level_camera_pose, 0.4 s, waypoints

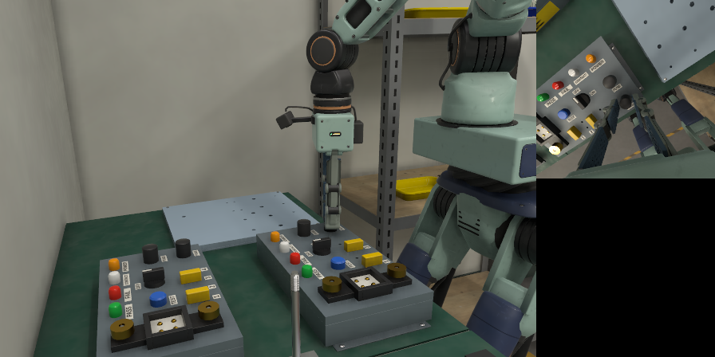R 103 285 751, 0 100 0, 2 0 100, 31. Base. Camera 348, -1 28 96, 100 3 0
R526571438500600500502500600031 B500500500

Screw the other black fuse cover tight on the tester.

R526564438
